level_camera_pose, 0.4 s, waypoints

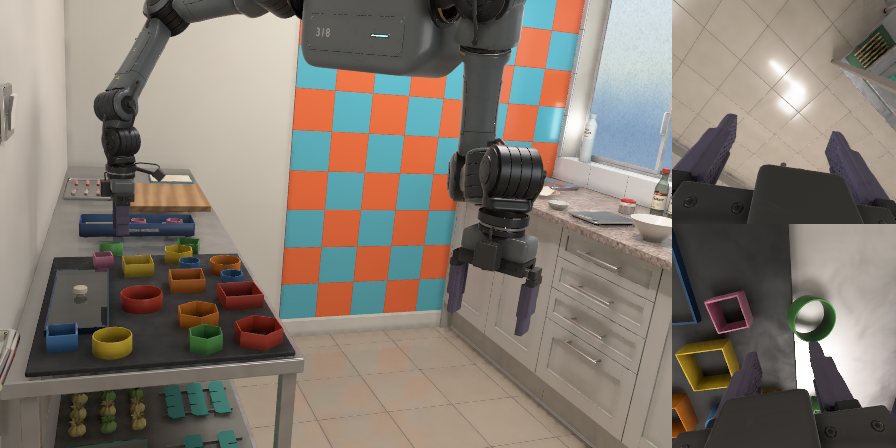R -480 437 1430, 0 100 0, -43 0 90, 51. L 250 335 826, 0 100 0, -79 0 61, 94. Base. Camera 524, 2 26 97, 100 -9 0
R380609608500600500457500590051 L562584456500600500421500561094 B500500500

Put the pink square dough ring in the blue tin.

R376613592500600500454500589051
